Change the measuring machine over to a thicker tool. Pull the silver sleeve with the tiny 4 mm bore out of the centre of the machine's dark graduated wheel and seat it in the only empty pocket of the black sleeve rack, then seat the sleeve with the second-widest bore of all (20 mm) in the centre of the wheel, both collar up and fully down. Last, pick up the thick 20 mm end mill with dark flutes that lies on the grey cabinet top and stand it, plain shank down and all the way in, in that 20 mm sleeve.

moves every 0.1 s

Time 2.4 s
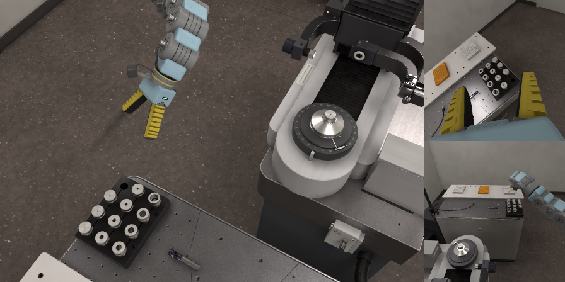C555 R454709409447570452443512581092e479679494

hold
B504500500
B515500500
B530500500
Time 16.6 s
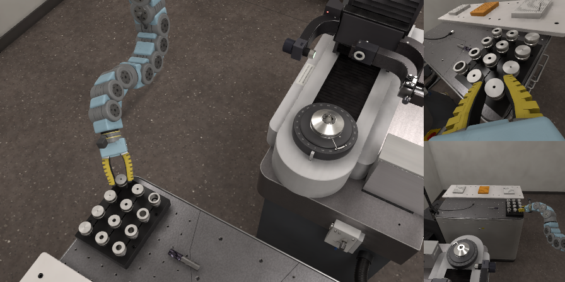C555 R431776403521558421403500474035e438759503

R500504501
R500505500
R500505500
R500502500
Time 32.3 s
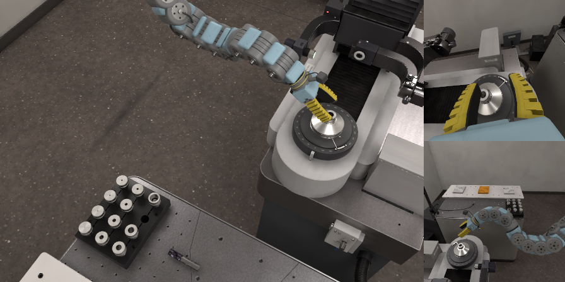C555 R592739439572563470462500408059e522728501

B532503446
B536504439
B540506433
R499500499 B542509428
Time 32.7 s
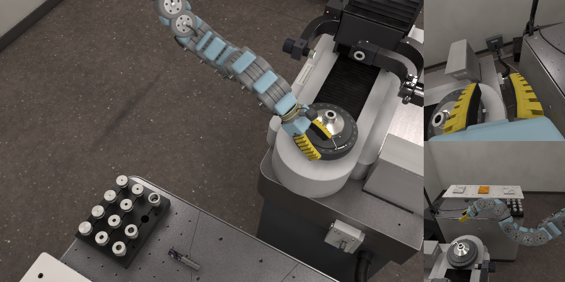C555 R579739403565563457445500416059e522728477

B544512425
B544514424
B543517424
B541519425
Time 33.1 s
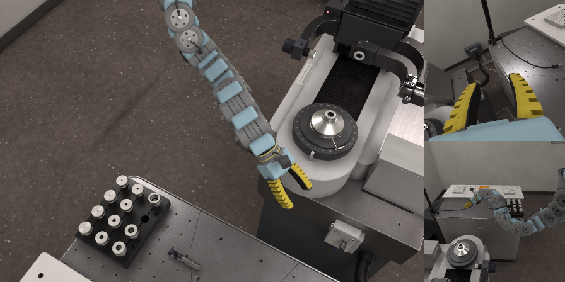C555 R559739370555563445429500429059e518728451

B538520428
B534521433
B530521439
B525520446
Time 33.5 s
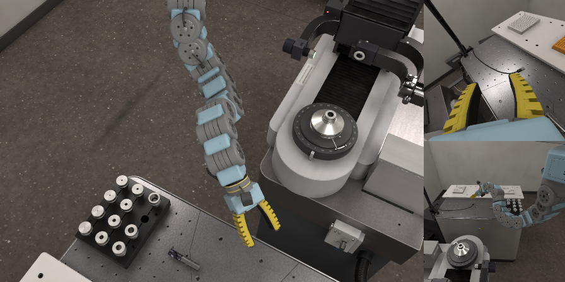C555 R531739341540563433414500448059e512728433

B519517454
B515513464
B511510474
B506507484
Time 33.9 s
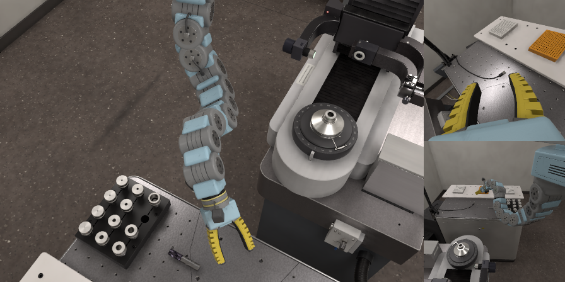C555 R515738331532563429409500459059e507728425

hold
hold
hold
hold
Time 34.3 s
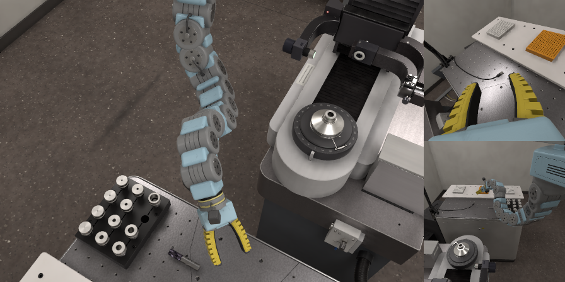C555 R514739331531563429408500460059e507728424

hold
R498504501499494506486
R497508501497488514500
R495511502496484519500
